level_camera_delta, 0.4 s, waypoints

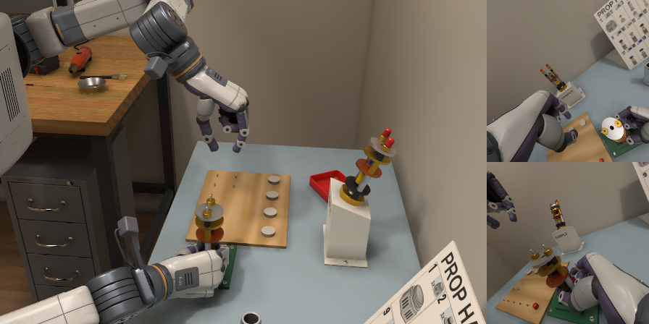R -57 608 745, 14 37 92, 99 -10 -11, 9, tips 19 30 124, 15 64 125, 6 43 72, -10 40 65, -21 39 58. L -29 428 808, 2 100 0, -99 2 11, 13, tips 15 -27 124, 15 -66 125, 6 -44 74, -10 -41 66, -22 -39 59. Base. Camera 1475, 0 50 87, 100 -1 0

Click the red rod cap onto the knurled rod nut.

R500497500500500500506t500494501i500506500m500500500r500500500l500500500 L500501500500500500499t501499500i500500500m500501500r500500500l500500500 B500500500
